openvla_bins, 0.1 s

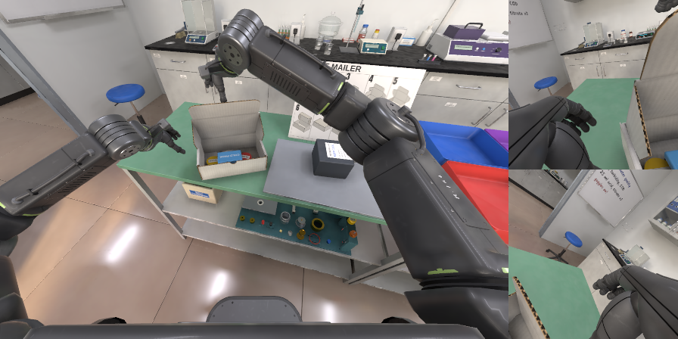R -110 -218 490, -14 49 86, -54 -77 34, 81, tips 13 -5 103, 18 88 105, 3 89 105, -11 90 102, -24 88 85. L -239 -84 538, 39 33 86, 46 73 -50, 61, tips 13 -3 104, 18 -76 105, 4 -76 105, -11 -76 102, -23 -75 91. Base. Head 0 48. Camera 1272, 0 -67 -75

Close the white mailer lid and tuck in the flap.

128 128 128 128 128 128 255 128 128 128 128 128 128 128 128 128 128 128 128 128 128 128 130 126 131 122 128 139 193 128 128 128 128 128 128 128 128 128 128 128 128 128 128 128 128 128 128 128 128
